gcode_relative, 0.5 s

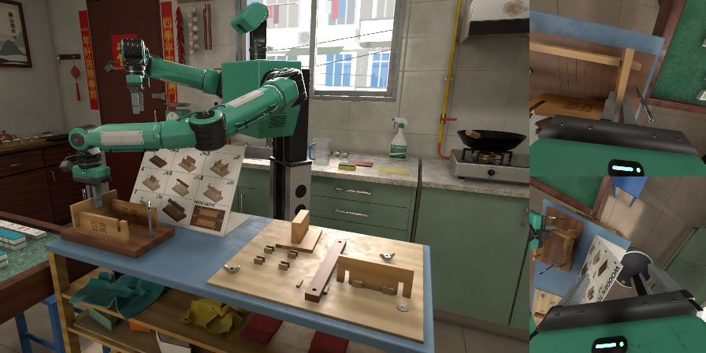R 536 -60 372, 0 -1 -100, -34 -94 0, 110. L 735 142 102, -1 0 -100, 56 -83 0, 9. Base. Camera 825 1279 476, -51 -82 -27, -85 53 0

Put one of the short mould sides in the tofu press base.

T2 G91 G1 X-0.6 Y1.1 Z-23.1 A0.0 B0.0 C0.0 S0.0
